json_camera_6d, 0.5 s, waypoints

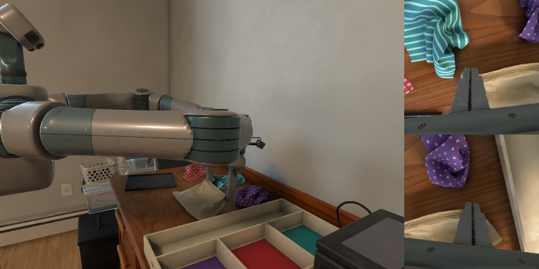R 100 216 823, -7 96 27, 1 27 -96, 2. L 31 180 986, 4 100 9, 42 7 -91, 2. Base. Camera 423, 2 -98 -18
{"right": {"position": [0.100, 0.216, 0.823], "rotation": [0.997, 0.066, 0.032, 0.013, 0.273, -0.962], "gripper": 0.002}, "left": {"position": [0.031, 0.180, 0.986], "rotation": [0.907, -0.074, 0.413, 0.418, 0.066, -0.906], "gripper": 0.002}, "base": [0.000, 0.000, 0.000]}

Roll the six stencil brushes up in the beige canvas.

{"right": {"position": [0.063, 0.157, 0.793], "rotation": [0.993, 0.109, -0.039, -0.068, 0.286, -0.956], "gripper": 0.000}, "left": {"position": [-0.012, 0.118, 0.951], "rotation": [0.695, -0.081, 0.715, 0.717, 0.007, -0.697], "gripper": 0.000}, "base": [0.000, 0.000, 0.000]}
